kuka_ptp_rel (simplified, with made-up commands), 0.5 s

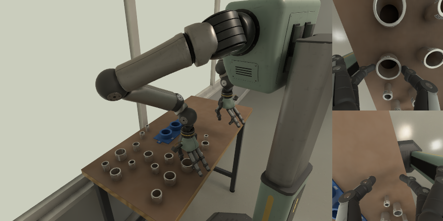R joints 81 31 -126 128 -61 -29 3, 283 -150 87, -2 0 -100, -100 1 2, 54, tips 0 -37 145, 23 103 129, 0 35 147, -23 103 129. L joints 62 52 -122 131 -56 -46 -20, 212 228 42, -2 1 -100, 100 0 -2, 57, tips 0 39 145, 23 -99 132, 0 -35 146, -23 -100 131. Torso joints 933. Base. Camera -272 716 645, 71 -55 -44, -63 -77 -5

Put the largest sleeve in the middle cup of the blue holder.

R: GRIP(53.8)
L: PTP_REL {A1 0.97, A2 0.03, A3 0.38, A4 1.60, A5 -2.22, A6 0.26, A7 2.37}
L: GRIP(37.1)
L: SET_thumb({thumb_x 0.0, thumb_y -10.8, thumb_z -2.1})
L: SET_index({index_x 0.0, index_y 12.0, index_z 9.6})
L: SET_middle({middle_x 0.0, middle_y 14.6, middle_z -3.0})
L: SET_ring({ring_x 0.0, ring_y 11.2, ring_z 9.1})
